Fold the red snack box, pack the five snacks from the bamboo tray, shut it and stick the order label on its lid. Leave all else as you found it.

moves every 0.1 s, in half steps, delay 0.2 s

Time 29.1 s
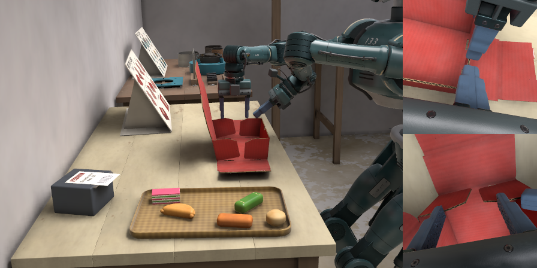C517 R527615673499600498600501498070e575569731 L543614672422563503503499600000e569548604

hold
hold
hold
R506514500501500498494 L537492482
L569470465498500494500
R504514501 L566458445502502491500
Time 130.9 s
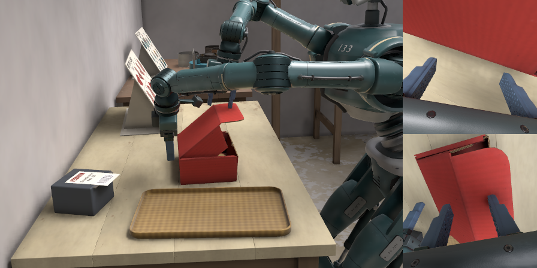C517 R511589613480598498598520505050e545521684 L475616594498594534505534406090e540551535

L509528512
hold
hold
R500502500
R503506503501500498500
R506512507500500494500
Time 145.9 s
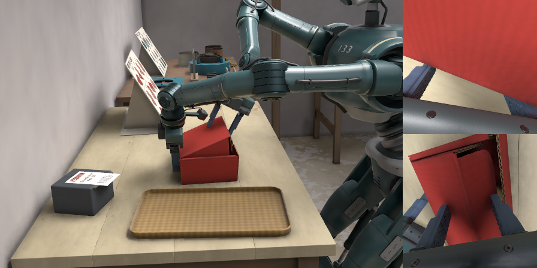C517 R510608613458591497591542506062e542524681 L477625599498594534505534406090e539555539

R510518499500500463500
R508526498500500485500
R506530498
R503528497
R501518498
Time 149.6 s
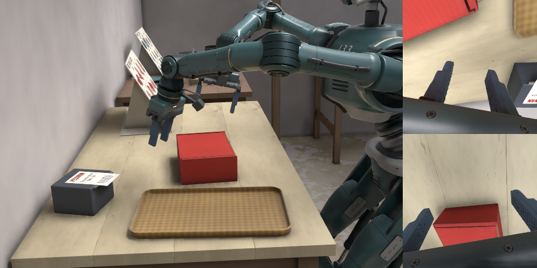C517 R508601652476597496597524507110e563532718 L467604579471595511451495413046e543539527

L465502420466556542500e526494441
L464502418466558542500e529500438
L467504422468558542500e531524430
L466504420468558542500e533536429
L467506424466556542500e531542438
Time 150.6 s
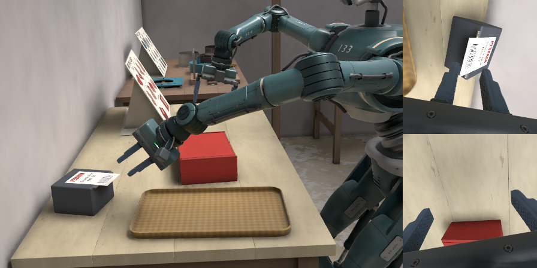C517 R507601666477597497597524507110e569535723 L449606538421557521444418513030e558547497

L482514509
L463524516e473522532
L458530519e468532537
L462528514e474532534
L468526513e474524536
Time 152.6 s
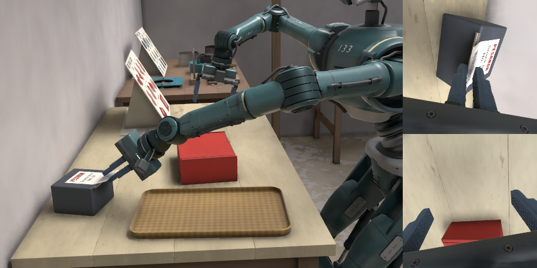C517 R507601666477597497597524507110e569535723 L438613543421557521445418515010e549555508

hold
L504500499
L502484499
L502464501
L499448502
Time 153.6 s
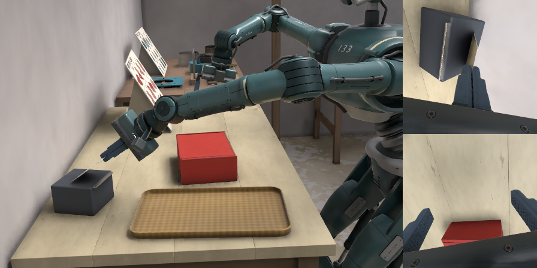C517 R507601666477597497597524507110e569535723 L437598543421557521445418515000e550549507

L497472503
hold
hold
L528502528501496502500
L557502557501492502500e515464488
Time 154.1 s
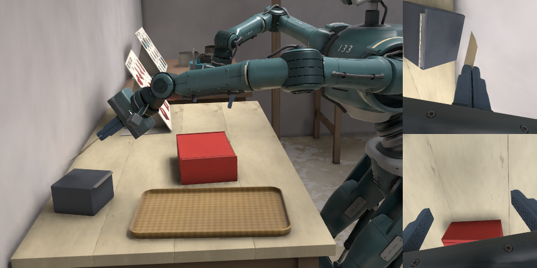C517 R507601666477597497597524507110e569535723 L436587544421557521445418515000e551545507

L575500573501490502500e517470485
L578498575501488502500
L579496579501488504500
L580498582501488504500
L579500579501488504500
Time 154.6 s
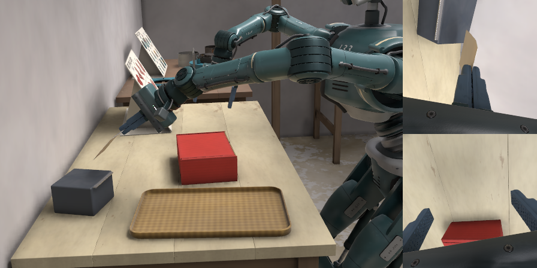C517 R507601666477597497597524507110e569535723 L449587557419556516445417511000e554539504

L578500575501488502500
L580496574501488502500e484484535
L583494573501488502500e484468550
R500500500 L585498573501488502500e480472559
L585506573501488502500e476482566
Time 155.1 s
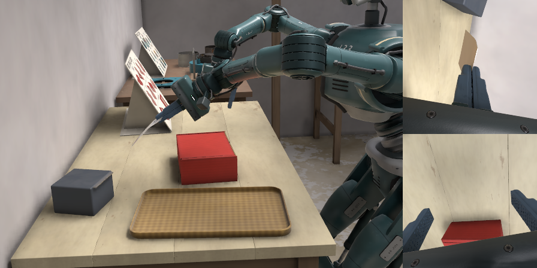C517 R507601666477597497597524507110e569535723 L470586578415553507447415505000e551537509

L584510577501490502500e473492577
L579512579501490502500e474498590
L577514579499488502500
L574516576499488502500
L552514555501492502500
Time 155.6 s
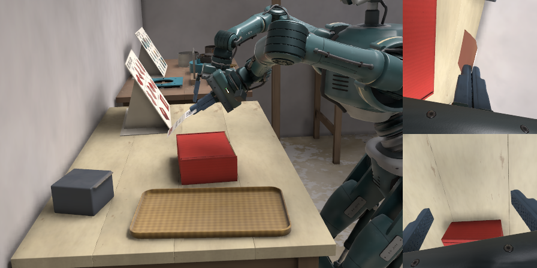C517 R507601666477597497597524507110e569535723 L492587598414551499449414499000e545532528

L521506524
hold
hold
hold
hold
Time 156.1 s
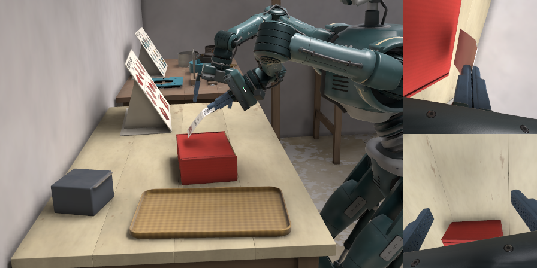C517 R507601666477597497597524507110e569535723 L503589609413549494451413496000e542534543

L493522498
L489540497
L491544498
L500534500
L511526501
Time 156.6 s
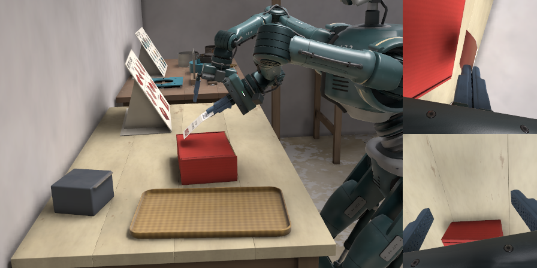C517 R507601666477597497597524507110e569535723 L501593609413549494451413496000e542536543

L515522500
L517524502
L517528502
L515530502
L513530503
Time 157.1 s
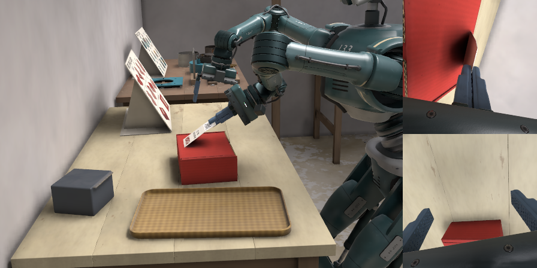C517 R507601666477597497597524507110e569535723 L504601609413549494451413496000e540541545

L511530503
L509528502
L506524500
L504518501500500500514
L504510499500500500510
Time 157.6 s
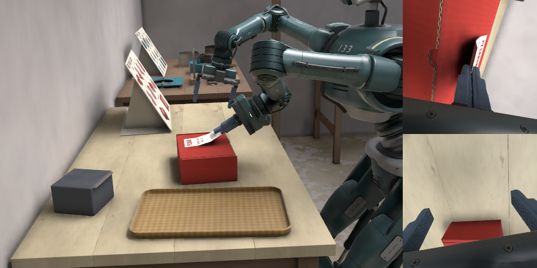C517 R507601666477597497597524507110e569535723 L507609609413549494451413496000e539546548

L502504499
hold
L502502499499500498507
L508498500
L517492502500500500507
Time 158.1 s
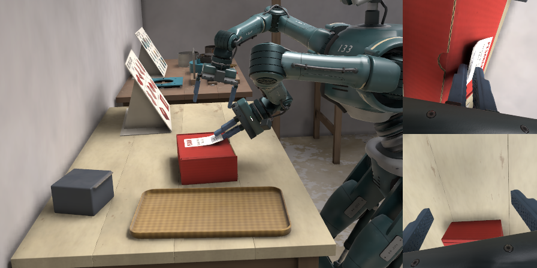C517 R507601666477597497597524507110e569535723 L507611609413549494451413496010e539547549

L530488503
L540486504e501488512
L545482505e507472525
L543482505e508468529
L528490505e505478519
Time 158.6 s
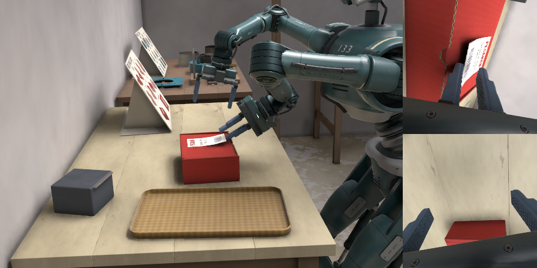C517 R507601666477597497597524507110e569535723 L513609610413549494451413496020e539546550

hold
hold
hold
L483494498500500469480
L468490496503500439500
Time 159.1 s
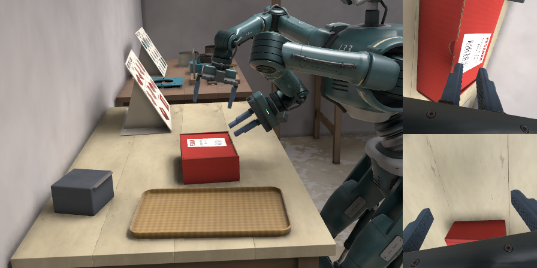C517 R507601666477597497597524507110e569535723 L519607611413549494451413496020e541542555

L457486495506500428500
L455492495506500428500
L452504498505502426500
L452518498506502428500
L451530496505502433500
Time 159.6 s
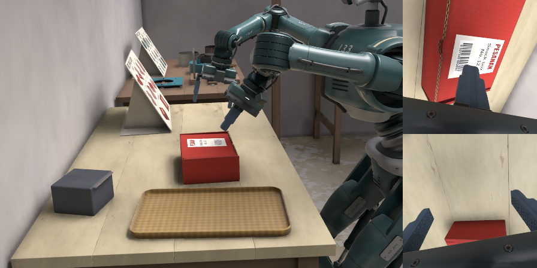C517 R507601666477597497597524507110e569535723 L513605610440580495420440494000e541540539

L456538497505502441500
L468540498504502462500
L485536498502500483500
L496510499
L500488500498500501540
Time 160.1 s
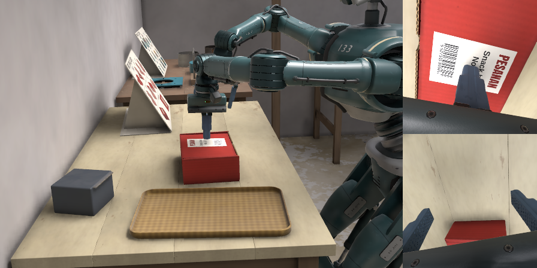C517 R507601666477597497597524507110e569535723 L500613609498600501400498493000e539552543

L500486500499500502540
L500494500501500502540
L498498499500500500533
hold
hold
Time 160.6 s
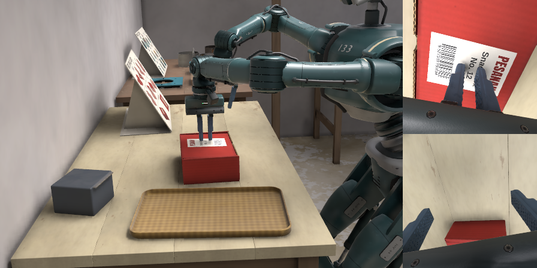C517 R507601666477597497597524507110e569535723 L500613609499600500400499493020e539552544

hold
hold
L500502500
L501512502
L501520502
L501508502
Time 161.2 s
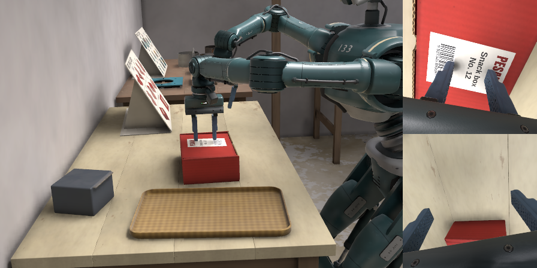C517 R507601666477597497597524507110e569535723 L500613609500600500400500493044e539552544

L500490500500500500540
L500488500500500500540
L500492500500500500540
L500498500500500500533
hold
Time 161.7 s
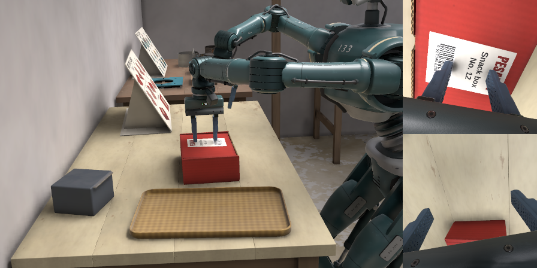C517 R507601666477597497597524507110e569535723 L500614609499600500400499493053e539553544

hold
hold
hold
L500502500
L500512500
L500516500
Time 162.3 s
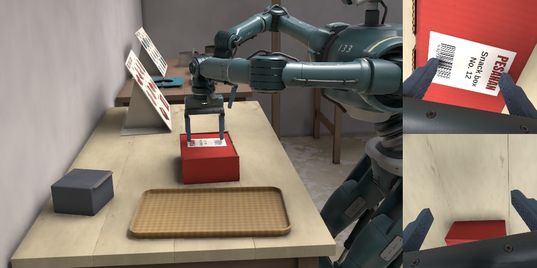C517 R507601666477597497597524507110e569535723 L500613609499600500400499493086e539552544

L504482499
L512442497502500499524
L526422489
L540424479
L547426473
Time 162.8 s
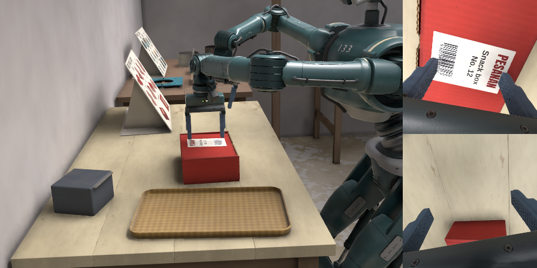C517 R507601666477597497597524507110e569535723 L500612609499600500400499493086e539550543

L548424469
L548426471
L545432474
L529460484
L511484493
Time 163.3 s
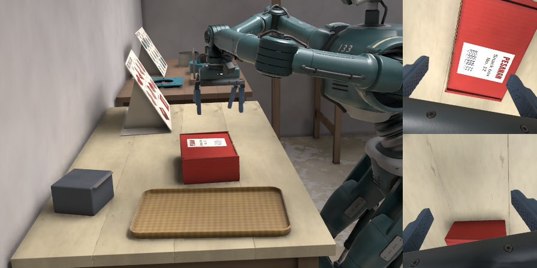C517 R507601666477597497597524507110e569535723 L511591603499600501400499493110e542540532

hold
hold
hold
hold
hold
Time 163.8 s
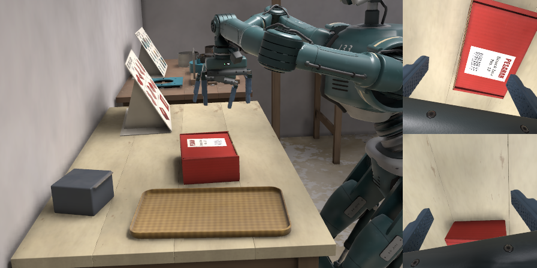C517 R507601666477597497597524507110e569535723 L516584600499600501400499493110e543537529

hold
hold
hold
hold
hold
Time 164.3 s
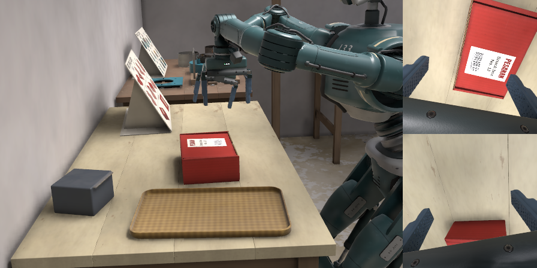C517 R507601666477597497597524507110e569535723 L516584600499600501400499493110e543537529

hold
hold
hold
hold
hold
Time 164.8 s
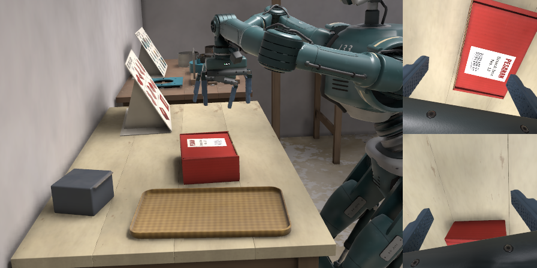C517 R507601666477597497597524507110e569535723 L516584600499600501400499493110e543537529

done
